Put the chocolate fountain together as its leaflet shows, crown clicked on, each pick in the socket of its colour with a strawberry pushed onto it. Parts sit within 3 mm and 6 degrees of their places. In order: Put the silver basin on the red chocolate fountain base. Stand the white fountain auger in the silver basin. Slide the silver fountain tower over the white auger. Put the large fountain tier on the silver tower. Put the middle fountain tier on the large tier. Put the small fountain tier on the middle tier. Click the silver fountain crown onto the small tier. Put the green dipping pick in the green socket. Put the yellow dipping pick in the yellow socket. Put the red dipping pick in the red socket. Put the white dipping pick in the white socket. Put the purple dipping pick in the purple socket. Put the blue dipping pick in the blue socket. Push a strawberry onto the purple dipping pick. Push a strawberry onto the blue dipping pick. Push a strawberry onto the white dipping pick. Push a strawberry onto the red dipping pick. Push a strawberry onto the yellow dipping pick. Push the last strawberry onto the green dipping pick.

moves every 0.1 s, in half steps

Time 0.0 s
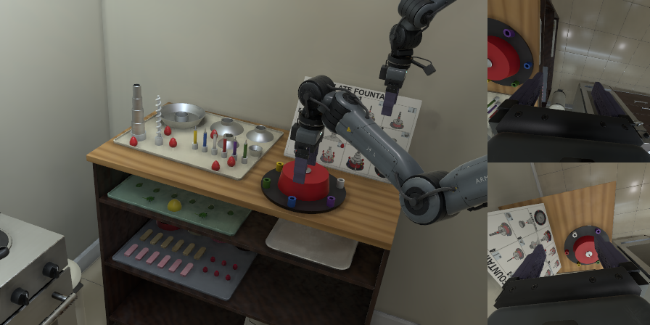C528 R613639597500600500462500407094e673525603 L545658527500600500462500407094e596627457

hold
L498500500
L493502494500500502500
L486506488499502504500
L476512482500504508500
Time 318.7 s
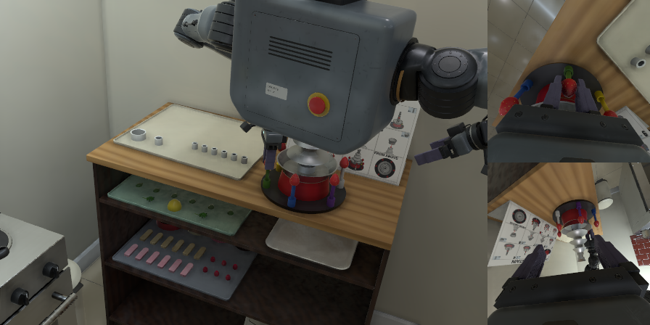C528 R628651550442564550435500424094e676555457 L527694596500600500488500599029e464595618

hold
L500498500
hold
hold
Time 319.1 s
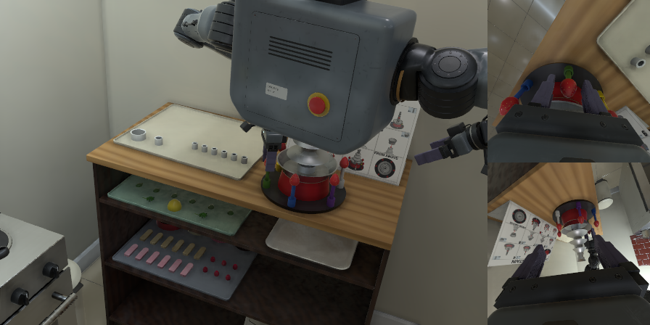C528 R628651550442564550435500424094e676555457 L527694596500600500488500599052e464595618

hold
L498490500500500500540
L492478498500498500540
L480468497500498500540
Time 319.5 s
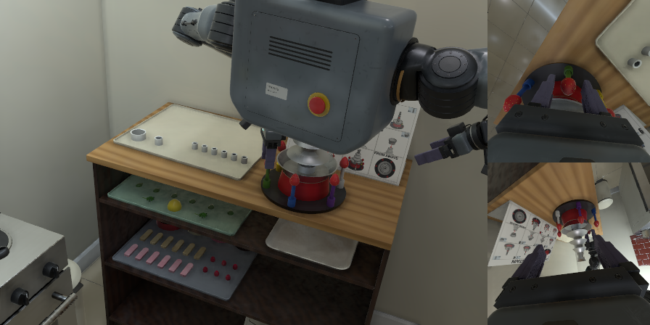C528 R628651550442564550435500424094e676555457 L526690595500600500488500599052e463594618

L466464498500502498540
L447464499500504498540
L436468503499506496500
L445474515497512487500
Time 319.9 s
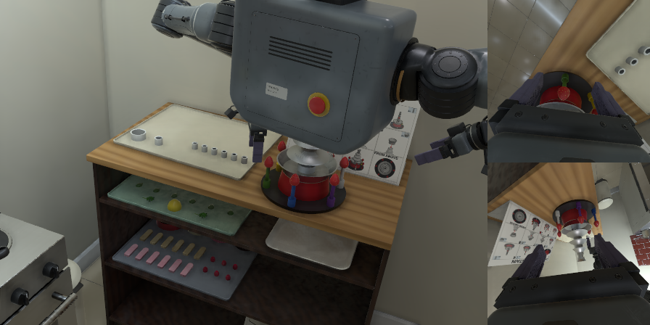C528 R628651550442564550435500424094e676555457 L515683596503600500492501600094e448587612

L458480531496518481500
L463484542497520477500
L466486545498520475500
L465484543497520477500
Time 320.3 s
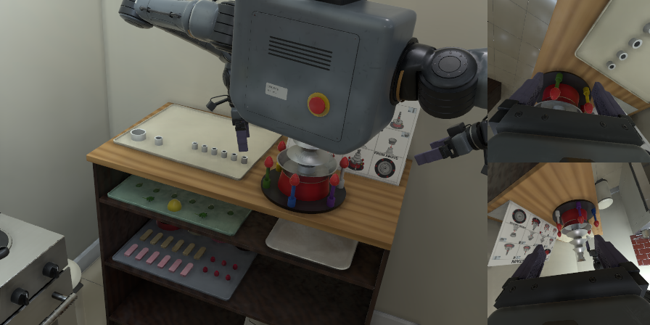C528 R628651550442564550435500424094e676555457 L506679605520598495507503600094e429578597

L467482543497520477500
L467482543497520477500
L467482543497520477500
L466482545498520475500
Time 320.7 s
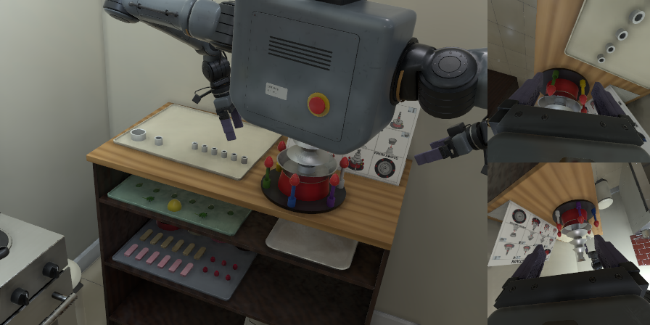C528 R628651550442564550435500424094e676555457 L499675615536593489523503597094e422572587

L466482545497520477500
L470484538496518481500
L476488531498514483500
L482492524499510487500
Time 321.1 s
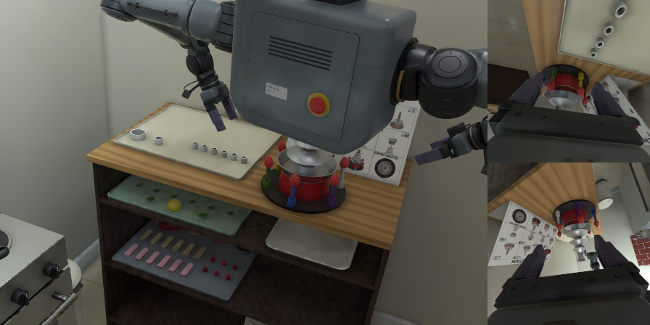C528 R628651550442564550435500424094e676555457 L493672623547586482535500594094e420571585

L488494518498506491500
L494496509499504496500
hold
hold
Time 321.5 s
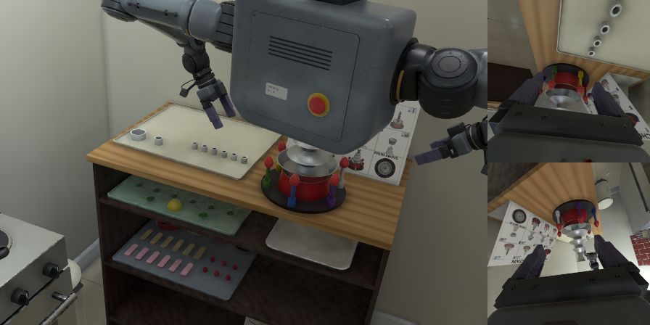C528 R628651550442564550435500424094e676555457 L492671624549585480538500593094e421571585

hold
hold
hold
hold
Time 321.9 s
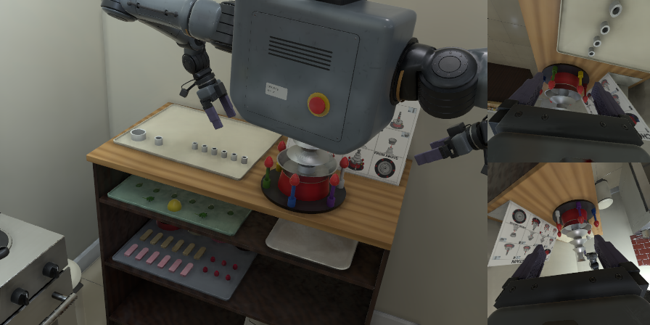C528 R628651550442564550435500424094e676555457 L492671624549585480537500593094e421571585

hold
hold
hold
hold
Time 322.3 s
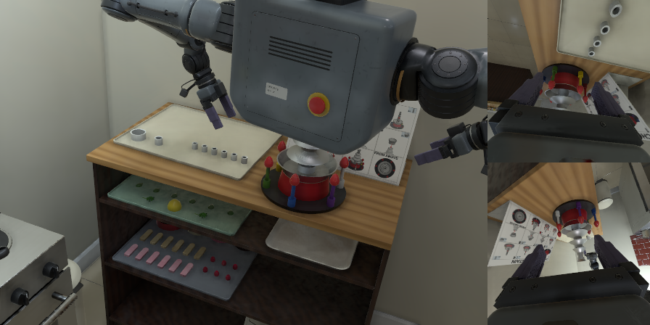C528 R628651550442564550435500424094e676555457 L492671624549585480537500593094e421571585

done
